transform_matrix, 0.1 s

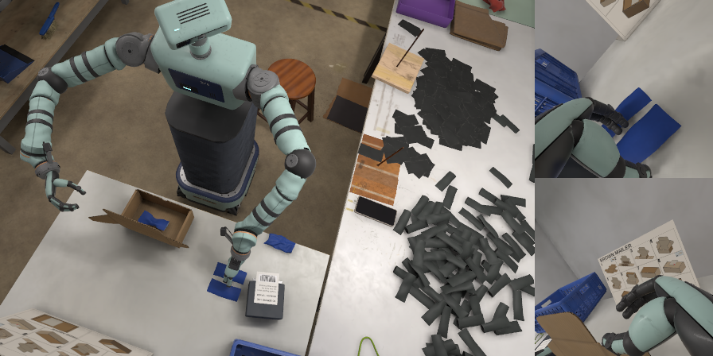R 620 -180 998, -3 97 -24, 100 3 -1, 31, tips 13 17 104, 18 61 105, 4 61 105. L 641 313 769, 0 0 -100, -100 0 0, 53, tips 13 -7 104, 18 -72 105, 3 -72 105. Base. Camera 819 379 1992, -42 -4 -91, -30 95 10
right matrix: -0.001 1.000 -0.031 0.620 0.244 0.031 0.969 -0.180 0.970 -0.007 -0.244 0.998; gripper: 0.031; thumb: 0.013 0.017 0.104; index: 0.018 0.061 0.105; middle: 0.004 0.061 0.105
left matrix: -0.003 -1.000 0.001 0.641 -1.000 0.003 0.005 0.313 -0.005 -0.001 -1.000 0.769; gripper: 0.053; thumb: 0.013 -0.007 0.104; index: 0.018 -0.072 0.105; middle: 0.003 -0.072 0.105
base: 0.000 0.000 0.000

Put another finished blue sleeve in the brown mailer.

right matrix: -0.002 1.000 -0.031 0.619 0.244 0.031 0.969 -0.180 0.970 -0.006 -0.244 0.998; thumb: 0.013 0.018 0.105
left matrix: -0.003 -1.000 0.003 0.642 -1.000 0.003 0.005 0.311 -0.005 -0.003 -1.000 0.763; thumb: 0.013 -0.006 0.104
